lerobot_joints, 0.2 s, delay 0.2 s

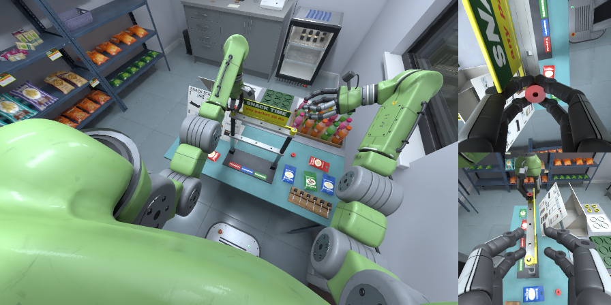R joints 8 29 57 32 117 -144 77, 621 -68 520, 2 82 -57, 100 -2 0, 30, tips 19 -23 146, 18 23 147, -18 23 147, -18 -23 147. L joints 3 23 71 21 64 -152 49, 607 228 411, 0 0 -100, -98 21 0, 0, tips 20 8 146, 18 -8 146, -18 -9 146, -18 11 147. Torso joints 842. Base. Camera 98 27 923, 47 21 -86, 40 -92 0
{"right_j1.pos": 8.2, "right_j2.pos": 28.9, "right_j3.pos": 57.1, "right_j4.pos": 31.9, "right_j5.pos": 117.5, "right_j6.pos": -144.0, "right_j7.pos": 76.5, "right_grip.pos": 24, "right_thumb_x.pos": 18.6, "right_thumb_y.pos": -22.9, "right_thumb_z.pos": 146.4, "right_index_x.pos": 18.4, "right_index_y.pos": 23.2, "right_index_z.pos": 146.6, "right_middle_x.pos": -18.4, "right_middle_y.pos": 23.2, "right_middle_z.pos": 146.8, "right_ring_x.pos": -18.4, "right_ring_y.pos": -22.6, "right_ring_z.pos": 146.5, "left_j1.pos": 3.3, "left_j2.pos": 23.2, "left_j3.pos": 70.6, "left_j4.pos": 20.6, "left_j5.pos": 63.8, "left_j6.pos": -152.4, "left_j7.pos": 48.5, "left_grip.pos": 0, "left_thumb_x.pos": 19.9, "left_thumb_y.pos": 8.0, "left_thumb_z.pos": 145.6, "left_index_x.pos": 18.4, "left_index_y.pos": -8.5, "left_index_z.pos": 146.4, "left_middle_x.pos": -18.4, "left_middle_y.pos": -9.3, "left_middle_z.pos": 146.0, "left_ring_x.pos": -18.4, "left_ring_y.pos": 10.8, "left_ring_z.pos": 146.8, "t1.pos": 842.2, "forward.pos": 0.0, "left.pos": 0.0, "turn_left.pos": 0.0}

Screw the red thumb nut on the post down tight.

{"right_j1.pos": 8.2, "right_j2.pos": 29.0, "right_j3.pos": 57.0, "right_j4.pos": 31.8, "right_j5.pos": 117.4, "right_j6.pos": -143.9, "right_j7.pos": 76.5, "right_grip.pos": 24, "right_thumb_x.pos": 18.7, "right_thumb_y.pos": -23.0, "right_thumb_z.pos": 146.3, "right_index_x.pos": 18.4, "right_index_y.pos": 23.4, "right_index_z.pos": 146.0, "right_middle_x.pos": -18.4, "right_middle_y.pos": 23.1, "right_middle_z.pos": 146.8, "right_ring_x.pos": -18.4, "right_ring_y.pos": -22.7, "right_ring_z.pos": 145.9, "left_j1.pos": 3.3, "left_j2.pos": 23.5, "left_j3.pos": 70.6, "left_j4.pos": 20.4, "left_j5.pos": 63.9, "left_j6.pos": -152.5, "left_j7.pos": 48.5, "left_grip.pos": 20, "left_thumb_x.pos": 18.1, "left_thumb_y.pos": 20.4, "left_thumb_z.pos": 146.7, "left_index_x.pos": 18.4, "left_index_y.pos": -20.0, "left_index_z.pos": 146.1, "left_middle_x.pos": -18.4, "left_middle_y.pos": -20.0, "left_middle_z.pos": 146.3, "left_ring_x.pos": -18.4, "left_ring_y.pos": 21.0, "left_ring_z.pos": 146.3, "t1.pos": 842.2, "forward.pos": -0.1, "left.pos": 0.1, "turn_left.pos": 0.0}
